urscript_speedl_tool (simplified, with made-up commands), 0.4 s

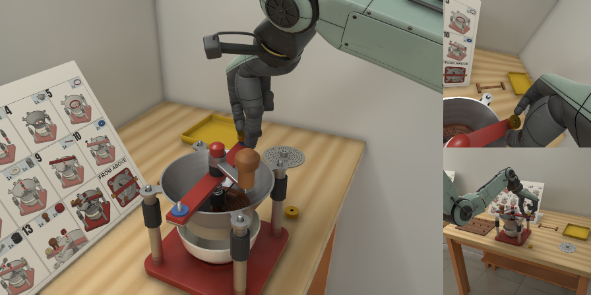R 34 294 565, -1 100 -1, -23 0 97, 18, tips 19 30 148, 20 82 150, 8 52 89, -13 48 79. Base. Camera 482, -1 50 87, 100 2 0

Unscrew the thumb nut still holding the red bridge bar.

speedl(in_tool([0.000, 0.002, -0.002, 0.00, 0.01, 1.41]), a=5)
rq_move(216)
set_thumb([0.000, 0.000, 0.000])
set_index([0.000, 0.000, 0.000])
set_middle([0.000, 0.000, 0.000])
set_ring([0.000, 0.000, 0.000])
set_base([0.000, 0.000, 0.000])
